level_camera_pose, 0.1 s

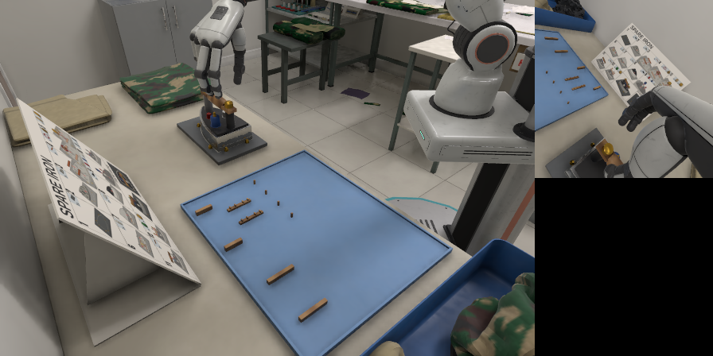R -113 358 862, -2 100 -2, -53 -2 -85, 75, tips 21 19 177, 33 116 178, 9 115 178, -14 57 94, -30 55 84. Base. Camera 551, -1 61 79, 100 2 0
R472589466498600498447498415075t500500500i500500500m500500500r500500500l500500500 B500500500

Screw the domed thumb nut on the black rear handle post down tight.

R472590465498600497458496409056t500509500i500488500m500488500
